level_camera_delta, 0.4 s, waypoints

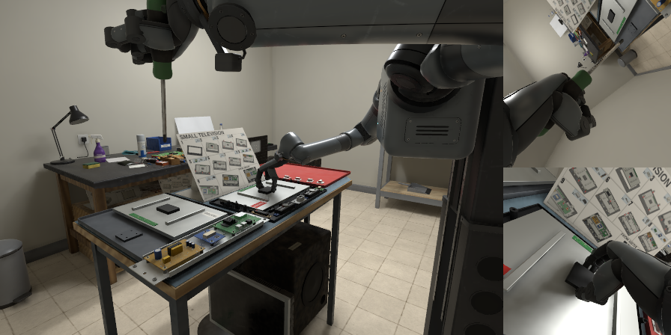R 59 332 1093, -1 100 0, -79 -1 62, 42, tips 16 17 123, 26 75 124, 6 75 124, -14 43 56. L -193 -84 397, -99 12 -12, 10 -13 -99, 0, tips 23 -35 94, 25 -44 66, 6 -38 66, -13 -38 60. Base. Camera 370, 0 22 98, 100 1 0

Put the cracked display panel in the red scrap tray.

R499492500500500500485t504538488i498480495m500482494r500500500 L501500500500500500500t500499500i500499498m500501494r500500500 B500500500
